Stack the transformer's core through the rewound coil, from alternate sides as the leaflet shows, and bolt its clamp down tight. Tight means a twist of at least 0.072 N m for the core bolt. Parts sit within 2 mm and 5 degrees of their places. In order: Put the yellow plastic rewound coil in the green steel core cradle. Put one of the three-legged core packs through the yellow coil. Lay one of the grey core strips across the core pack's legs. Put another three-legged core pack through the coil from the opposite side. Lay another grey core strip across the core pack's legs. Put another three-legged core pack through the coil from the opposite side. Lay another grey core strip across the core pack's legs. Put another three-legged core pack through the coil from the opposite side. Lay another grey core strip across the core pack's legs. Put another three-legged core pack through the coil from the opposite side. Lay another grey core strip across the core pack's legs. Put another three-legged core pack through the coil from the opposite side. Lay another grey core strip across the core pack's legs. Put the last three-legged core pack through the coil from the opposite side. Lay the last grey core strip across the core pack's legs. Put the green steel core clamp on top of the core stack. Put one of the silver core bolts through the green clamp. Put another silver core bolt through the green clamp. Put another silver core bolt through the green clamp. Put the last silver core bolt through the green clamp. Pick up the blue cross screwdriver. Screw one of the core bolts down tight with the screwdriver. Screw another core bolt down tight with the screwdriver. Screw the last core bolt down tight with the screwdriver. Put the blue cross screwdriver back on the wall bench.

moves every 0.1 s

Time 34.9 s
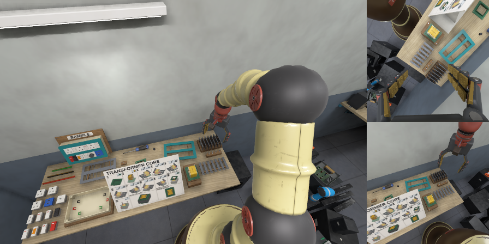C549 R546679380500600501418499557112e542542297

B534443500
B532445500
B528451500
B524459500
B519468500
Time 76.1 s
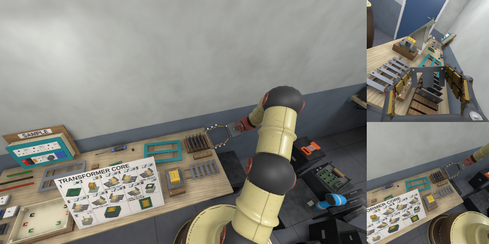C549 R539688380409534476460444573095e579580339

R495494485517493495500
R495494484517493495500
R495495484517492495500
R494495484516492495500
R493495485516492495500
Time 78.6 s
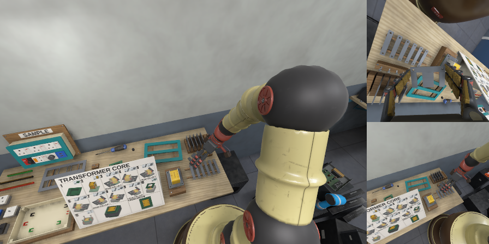C549 R522689346462592490440467427095e546539294

R493503489508484493500
R493503490507484493500
R493504490507484493500
R493505491506484493500
R493505492506484493500
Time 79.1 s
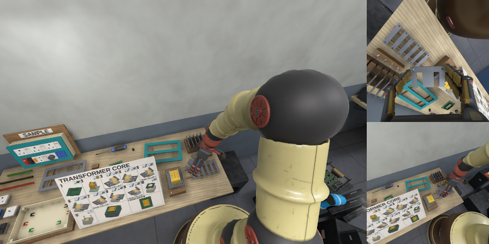C549 R518692341477597493461485409095e540537288

R493506493505484493500
R493506492505484493500
R493506493505484492500
R493506493504484492500
R494507494503484492500
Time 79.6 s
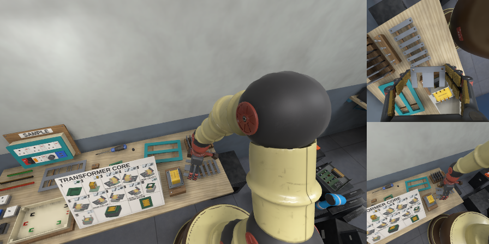C549 R514696338493600498488497401095e534538288

R494508494503484492500
R494509494502483492500
R494509495502483492500
R495509497502484492500
R495508497501485492500
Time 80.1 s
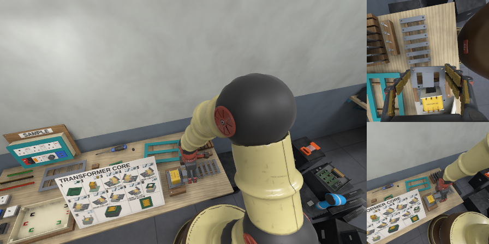C549 R510701336508600502517500402095e527540290

R497505498500490495500
hold
hold
hold
hold
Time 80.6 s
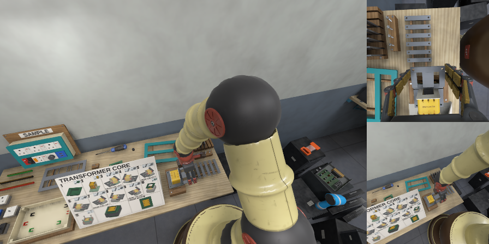C549 R510703336513599503526499403095e524541292

hold
hold
R502499499
hold
R502498499
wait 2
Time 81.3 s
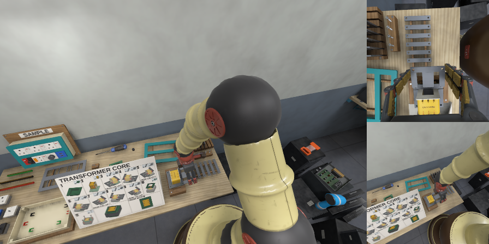C549 R510703336513599503526499403095e524541292

R499499499
R498499500501500500500
R497499500
R496499499
R496499499
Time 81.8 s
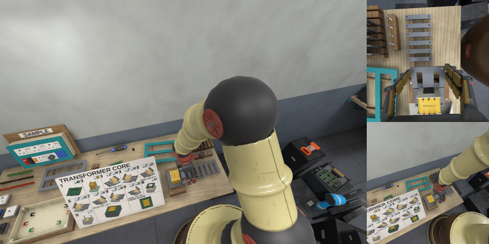C549 R508704336513599504526500403095e523542292

R497499499
hold
hold
hold
hold
R499499499
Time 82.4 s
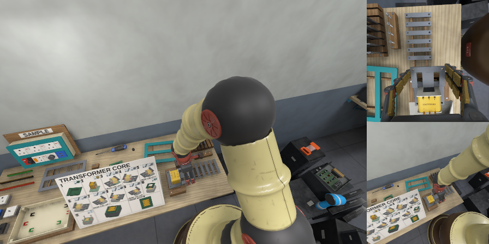C549 R507704335513599503526500403095e522542292

R498499499
R497499498500501500500
R496499498
R495499497500500501500
R493498497
